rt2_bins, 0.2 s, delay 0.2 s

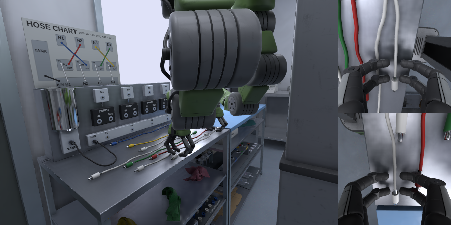R 330 -450 852, 0 -3 -100, 100 4 0, 20, tips 19 -18 131, 18 17 130, -18 17 130, -18 -18 131. L 314 -55 852, -1 3 -100, -100 -4 1, 20, tips 18 18 131, 18 -18 131, -18 -17 131, -18 17 131. Base. Camera -97 490 1163, 63 -75 -18, -77 -63 -5

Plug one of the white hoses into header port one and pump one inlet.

0 128 128 128 128 128 128 225 128 129 129 128 128 128 128 128 128 128 127 128 128 128 128 128 128 128 226 128 127 129 128 127 129 128 127 129 128 129 129 128 128 128
